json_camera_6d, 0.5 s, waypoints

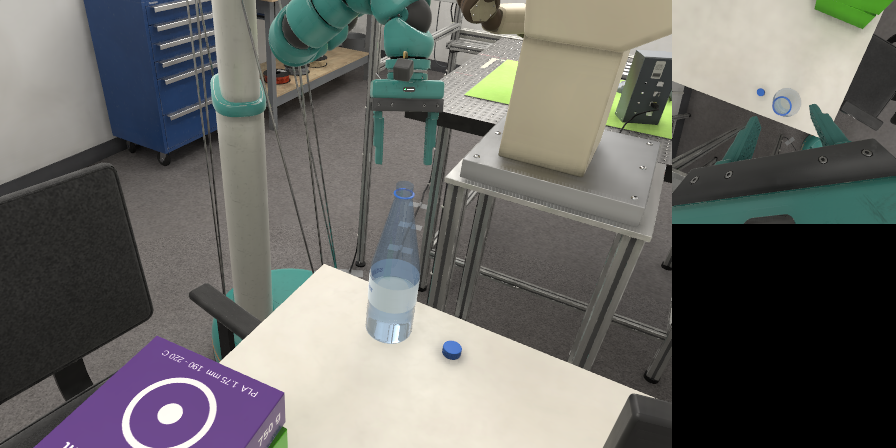R 110 -109 863, -2 97 23, -100 -1 -3, 69. Camera 746, 3 -84 -55
{"arm": {"position": [0.110, -0.109, 0.863], "rotation": [0.031, 0.227, -0.973, -0.999, -0.012, -0.034], "gripper": 0.069}}

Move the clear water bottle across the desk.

{"arm": {"position": [0.112, -0.094, 0.868], "rotation": [0.031, 0.227, -0.973, -0.999, -0.012, -0.034], "gripper": 0.066}}
